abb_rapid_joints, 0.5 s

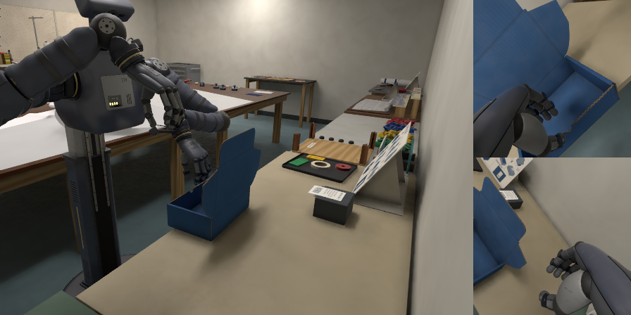R joints 80 52 -51 113 76 -90 29, 521 -201 1176, 0 0 -100, 91 42 0, 31, tips 15 24 124, 21 70 125, 4 70 126, -13 71 121, -28 72 109. L joints 49 29 -75 128 20 -97 74, 417 34 919, 0 0 -100, -99 15 0, 29, tips 15 -25 125, 21 -69 125, 4 -69 126, -12 -70 121, -28 -72 109. Torso joints 733. Base. Camera 1035 -721 1347, -48 81 -34, 85 52 3
T_ROB_R: MoveAbsJ [79.8,52.3,-50.6,112.6,76.4,-89.6,29.3], vmax, fine, tool0;
T_ROB_R: g_MoveTo 31.2;
T_ROB_R: Set_thumb [15.2,24.0,124.0];
T_ROB_R: Set_index [20.8,69.8,125.4];
T_ROB_R: Set_middle [3.6,70.5,125.7];
T_ROB_R: Set_ring [-12.5,70.8,121.2];
T_ROB_R: Set_little [-27.7,72.0,109.0];
T_ROB_L: MoveAbsJ [49.3,28.5,-75.4,128.0,20.2,-97.4,73.9], vmax, fine, tool0;
T_ROB_L: g_MoveTo 29.4;
T_ROB_L: Set_thumb [15.1,-24.6,124.8];
T_ROB_L: Set_index [21.2,-68.7,125.5];
T_ROB_L: Set_middle [4.4,-69.2,125.6];
T_ROB_L: Set_ring [-12.4,-69.5,121.4];
T_ROB_L: Set_little [-27.7,-71.8,109.4];
Set_torso [733.2];
Set_base [0.0,0.0,0.0];

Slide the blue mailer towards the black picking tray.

T_ROB_R: MoveAbsJ [79.9,52.3,-50.6,112.6,76.4,-89.6,29.4], vmax, fine, tool0;
T_ROB_R: g_MoveTo 31.5;
T_ROB_R: Set_thumb [15.3,24.0,123.9];
T_ROB_R: Set_index [20.7,70.1,125.5];
T_ROB_R: Set_middle [3.6,70.3,125.7];
T_ROB_R: Set_ring [-12.5,70.7,121.1];
T_ROB_R: Set_little [-27.8,72.1,109.0];
T_ROB_L: MoveAbsJ [45.9,22.7,-79.6,122.9,11.8,-103.1,84.4], vmax, fine, tool0;
T_ROB_L: g_MoveTo 28.9;
T_ROB_L: Set_index [21.2,-69.0,125.8];
T_ROB_L: Set_middle [4.4,-68.8,125.1];
T_ROB_L: Set_little [-27.5,-71.9,109.4];
